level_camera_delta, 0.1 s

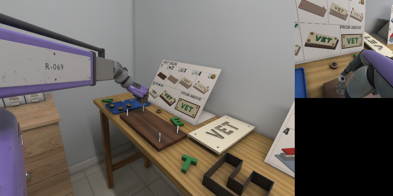R -19 312 762, 9 93 37, 98 -2 -21, 0, tips 16 36 121, 16 64 122, 7 32 70, -8 29 64, -17 31 56. Base. Camera 391, 1 36 93, 100 -2 0

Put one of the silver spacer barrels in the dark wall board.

R501507501500500500501t501512496i501488497m500500501r500500499l501500501
